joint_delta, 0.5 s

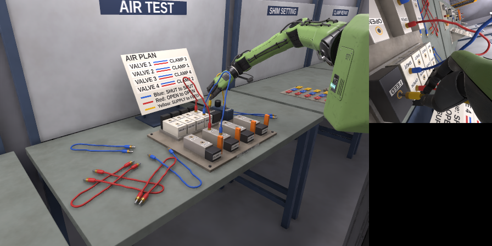R joints -38 96 68 46 28, 464 -576 997, 58 -19 -79, 37 93 5, 0, tips 19 39 124, 21 57 126, 6 32 90, -10 39 107. Torso joints 746. Base. Camera 358 613 1361, 18 -90 -39, -98 -20 0

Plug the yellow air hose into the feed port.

R500500499501500500t501502499i500497499m500501502r500498498 B500500500
